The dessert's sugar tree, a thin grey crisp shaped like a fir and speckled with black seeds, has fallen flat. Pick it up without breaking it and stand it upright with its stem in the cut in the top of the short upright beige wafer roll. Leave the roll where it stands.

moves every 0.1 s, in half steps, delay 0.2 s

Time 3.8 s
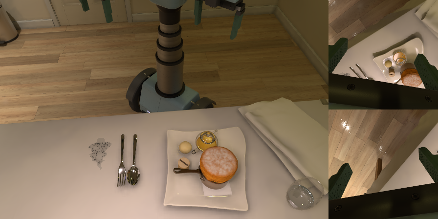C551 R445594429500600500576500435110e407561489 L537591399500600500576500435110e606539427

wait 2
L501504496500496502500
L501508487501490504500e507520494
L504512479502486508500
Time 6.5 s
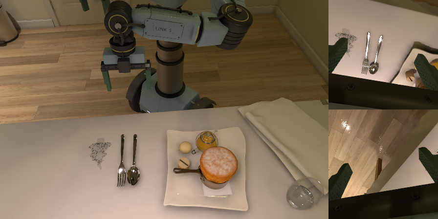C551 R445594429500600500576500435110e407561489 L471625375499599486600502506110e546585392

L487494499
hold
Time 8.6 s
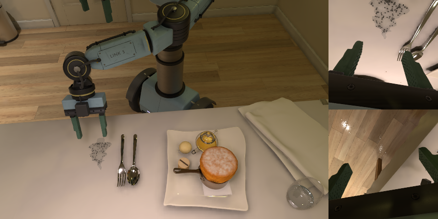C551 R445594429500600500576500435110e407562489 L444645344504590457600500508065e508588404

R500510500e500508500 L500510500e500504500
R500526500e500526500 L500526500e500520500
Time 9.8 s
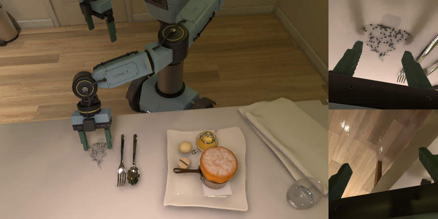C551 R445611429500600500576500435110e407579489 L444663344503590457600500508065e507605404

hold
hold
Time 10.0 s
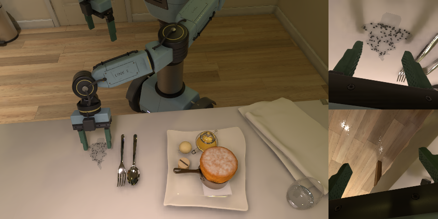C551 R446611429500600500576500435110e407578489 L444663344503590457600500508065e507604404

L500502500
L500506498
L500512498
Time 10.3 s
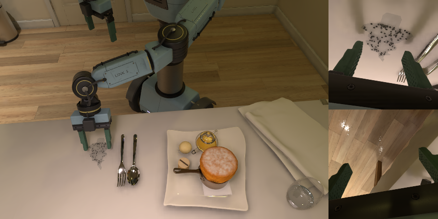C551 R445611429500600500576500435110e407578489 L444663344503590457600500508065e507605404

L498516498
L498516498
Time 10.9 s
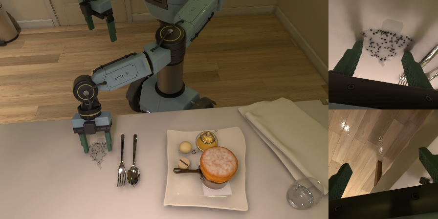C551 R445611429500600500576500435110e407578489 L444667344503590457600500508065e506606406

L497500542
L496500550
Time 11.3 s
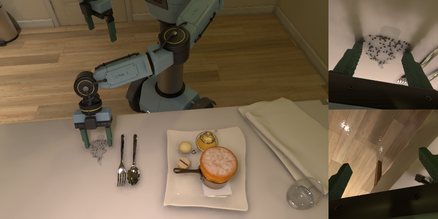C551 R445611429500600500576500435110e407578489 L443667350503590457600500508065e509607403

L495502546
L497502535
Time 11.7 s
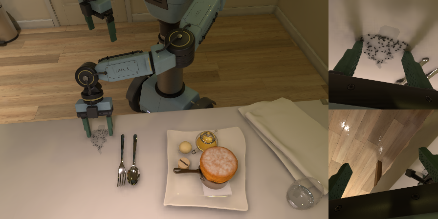C551 R445611429500600500576500435110e407578489 L442667361503590457600500508065e513609402

L501494504508500500495
L499490506517500503500
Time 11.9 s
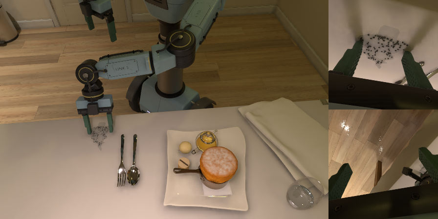C551 R445611429500600500576500435110e407578489 L442667363503590457600500508065e513609402

L499490513523500503490
L499494525529500502500
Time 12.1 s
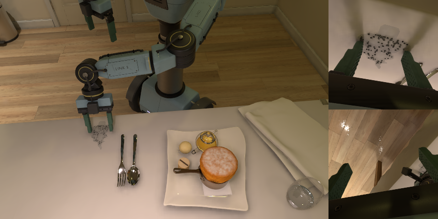C551 R445611429500600500576500435110e407579489 L442667364503591459600500508060e513609402

L498500537531500502488
L497506542531500502500
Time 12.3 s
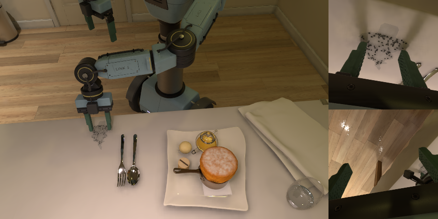C551 R445611429500600500576500435110e407578489 L442666365502595467600500508050e513608402

L498506537531500502500
L498508527525500503500
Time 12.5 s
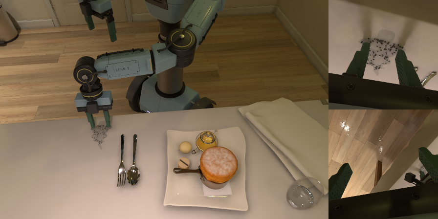C551 R445611429500600500576500435110e407578489 L442665369501598479600500508038e513608402

L500510518517500503500
L500510510510500500500
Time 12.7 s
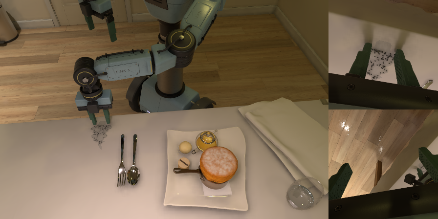C551 R445611429500600500576500435110e407578489 L442666374501600490600500508038e512609402

L499508504506500499500
L498506502
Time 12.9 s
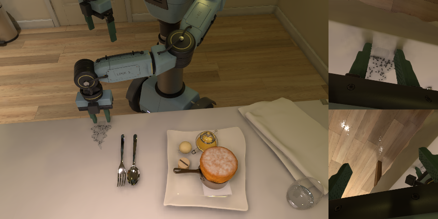C551 R445611429500600500576500435110e407578489 L442667376500600497600500508038e512610403

hold
hold
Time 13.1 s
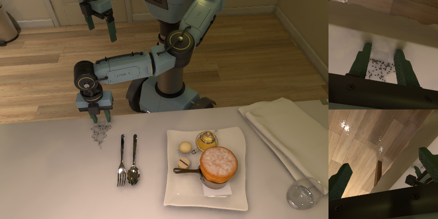C551 R445611429500600500576500435110e407578489 L441668376500600500600500508038e511610403

hold
L502500498500502500500
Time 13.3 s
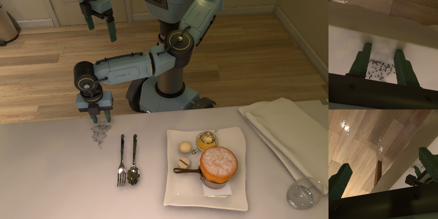C551 R445611429500600500576500435110e407578489 L441668376500600500600500508038e511610403

L501502494500504500500
L500502490500504500500
L499502488500506500500
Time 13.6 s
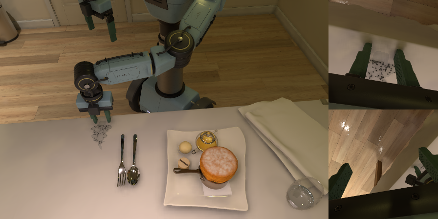C551 R445611429500600500576500435110e407578489 L442668376500600500600500507038e511610403

L498502490500506500489
hold
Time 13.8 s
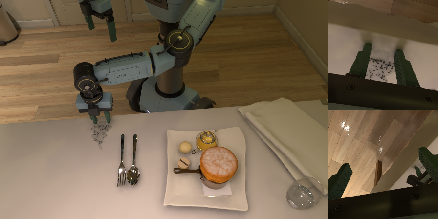C551 R445611429500600500576500435110e407578489 L441668375500600500600500505038e511610403

hold
hold
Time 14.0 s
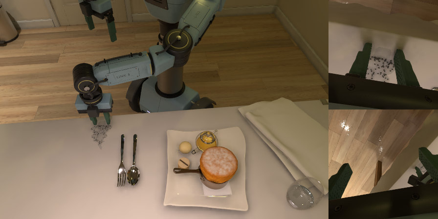C551 R445611429500600500576500435110e407578489 L441668374500600500600500503031e510610404

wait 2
L504502499500508500500
L510502498500522500500
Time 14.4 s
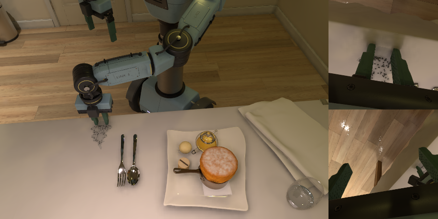C551 R445611429500600500576500435110e407579489 L441668374500600500600500503027e510610404

L521502493500542500500
L528502488500560500500
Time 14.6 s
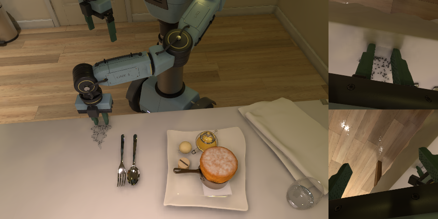C551 R445611429500600500576500435110e407579489 L441668374500600500600500500027e510610404

L531504481500578500500
L528504476500592498500
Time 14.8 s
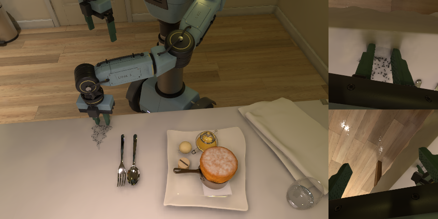C551 R445611429500600500576500435110e407579489 L443668374500600500599500486027e512610403

L522504469500598498500
L515504464500598500500
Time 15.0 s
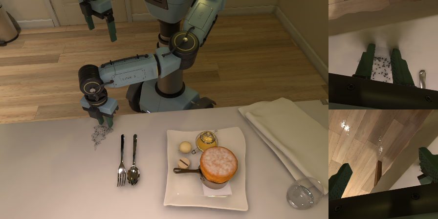C551 R445611429500600500576500435110e407578489 L446668372500600500591501458027e516610401

L506504470500600500500
L497504476500600500500
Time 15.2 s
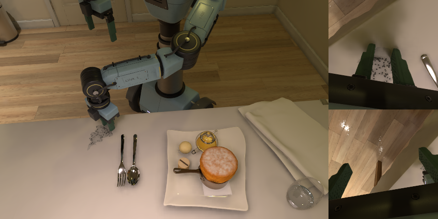C551 R445611429500600500576500435110e407578489 L449668369500600500569500428027e516609401

L490504482500600500500
L485504487498602500500
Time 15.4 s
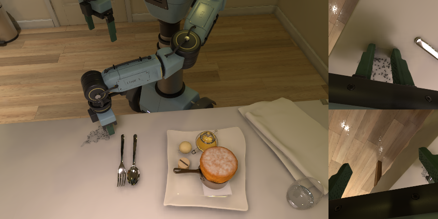C551 R446611429500600500576500435110e407578489 L450668366500600500538500408027e516609401

L485504495500602500500
L488504502500600500500e485490505
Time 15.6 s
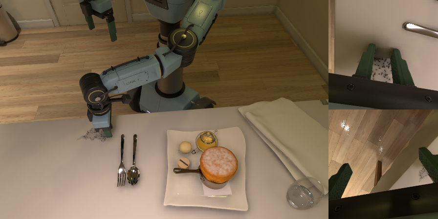C551 R446611429500600500576500435110e407578489 L449668363501600500502500400027e513608402

L489504504500600500500
L489504508500602500500
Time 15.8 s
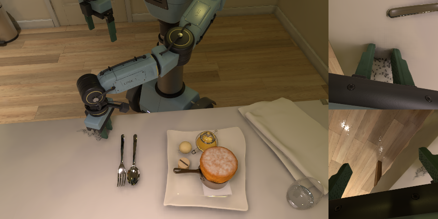C551 R445611429500600500576500435110e407578489 L448668363501600500464500407027e510607403

L492504510500600500500
L494504511500598500500
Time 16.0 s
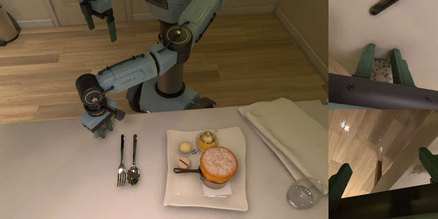C551 R446611429500600500576500435110e407578489 L447668363500600500432500427027e509606403

L498504511500586500500
L502504508500570500500
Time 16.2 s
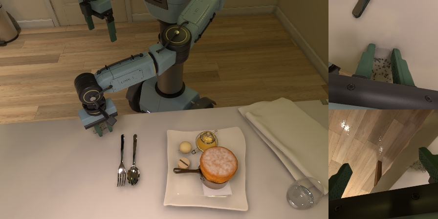C551 R445611429500600500576500435110e407578489 L446668364500600499410500457027e509606403

L503504505500548500500
L505504503500530500500
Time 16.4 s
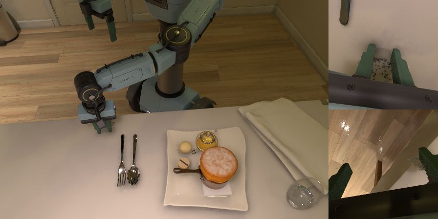C551 R445611429500600500576500435110e407578489 L445668365500600499401500490027e510606403

L502504502502514500500
hold
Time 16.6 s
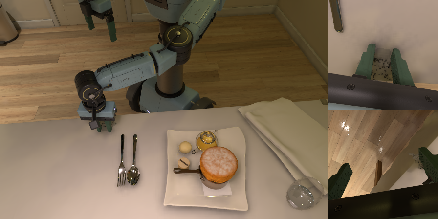C551 R445611429500600500576500435110e407578489 L446668366500600499400500509027e510606403

L500504500500500500500
hold
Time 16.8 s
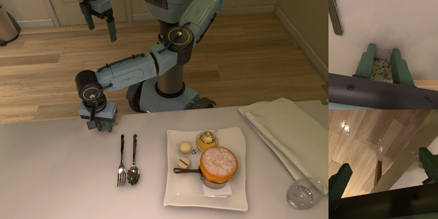C551 R445611429500600500576500435110e407578489 L446668366500600500401500516027e511606403

hold
L500500500500500500500
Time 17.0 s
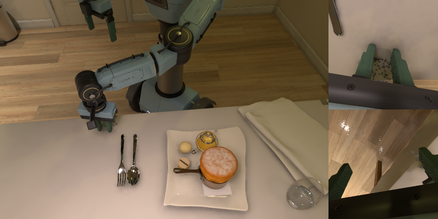C551 R445611429500600500576500435110e407578489 L446668366500600500401500516027e511606403

hold
hold
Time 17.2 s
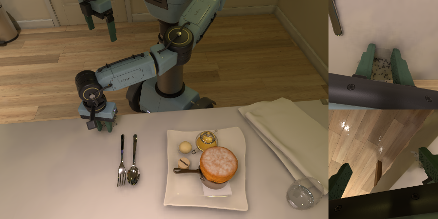C551 R445611429500600500576500435110e407578489 L446668366500600500401500516027e511606403

hold
R495498505 L500500500500500500507
R488494513e487486515
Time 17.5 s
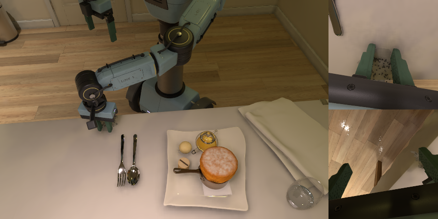C551 R445611429500600500576500435110e407579489 L446668366500600500401500517027e511607402

R478490523e477474527 L500496500498496502500
R472486532e469468537 L500492500496494503500
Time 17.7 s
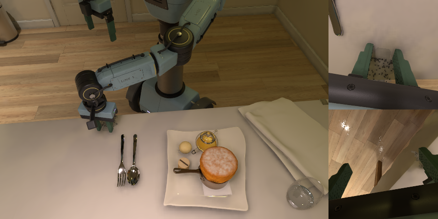C551 R445611430500600500576500435110e406578489 L446668367500600500401500517034e511606402

R466484542e465462546 L500482500495492507500
R461484547e463458555 L500476502492490512500
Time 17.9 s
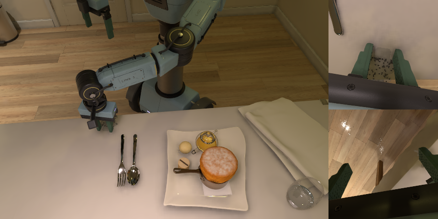C551 R442610433500600500576500435110e404576492 L446668366499600499401499515034e512607402

R456482552e462464561 L502476508485484517503
R454478553e465466565 L499478515481478525497
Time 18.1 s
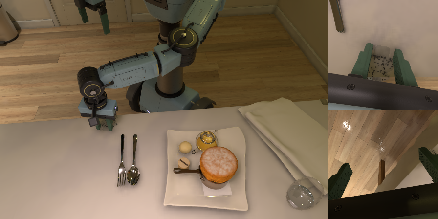C551 R438608438500600500576500435110e400572497 L446666367496600496401496512034e514606401

R454478553 L500482520478472529500
R457478548 L501484524474468534497
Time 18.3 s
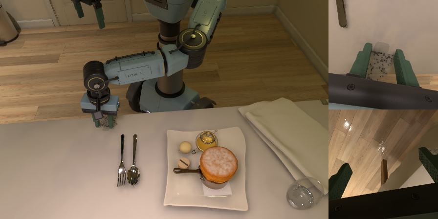C551 R433606443500600499576500435110e396567504 L446663368489599489401490505037e521606398

R462482541 L500488531473468536500
R468486533 L501490533473468536500
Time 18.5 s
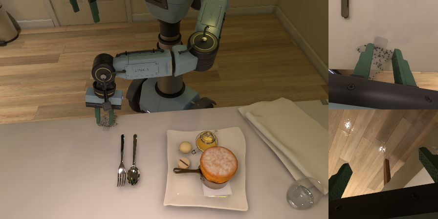C551 R428603449500600499576500435110e392565511 L446661370479595478403478496030e529607396

R477490525 L501494535473466534500
R483494516 L500498539473466534500
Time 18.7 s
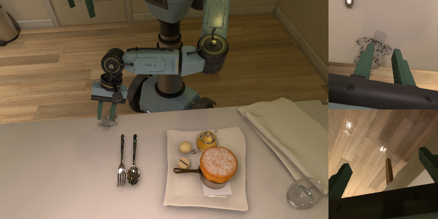C551 R424602453500600499576500435110e389565516 L446660373470589465408464487030e536609395

R491496508 L499500543473466536500
L499500543473466536503
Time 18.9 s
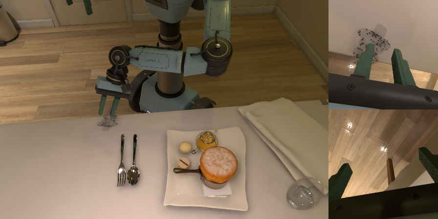C551 R422601456500600500576500435110e388565519 L446659377464580452416450480030e540612395

R500500500 L499498545471466537500
L501496545471468537494
